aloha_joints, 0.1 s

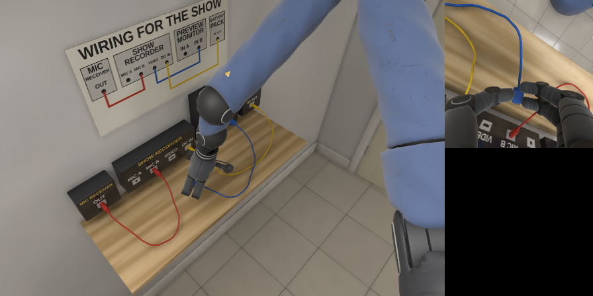R joints -24 129 1 133 -43 -5 59, 573 -495 85, 24 -8 -97, 7 100 -6, 10, tips 0 -19 159, 15 11 160, -15 16 161. Torso joints 710. Base. Camera 351 42 850, 17 -67 -72, -97 -25 0
[-0.422, 2.246, 0.016, 2.314, -0.744, -0.094, 1.023, 0.07, 0.000, -0.019, 0.159, 0.015, 0.011, 0.160, -0.015, 0.016, 0.161, 0.710, 0.000, 0.000, 0.000]

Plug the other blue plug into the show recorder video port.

[-0.447, 2.270, 0.037, 2.285, -0.774, -0.085, 1.182, 0.00, 0.000, -0.012, 0.155, 0.015, 0.005, 0.157, -0.015, 0.009, 0.157, 0.710, 0.000, 0.000, 0.000]
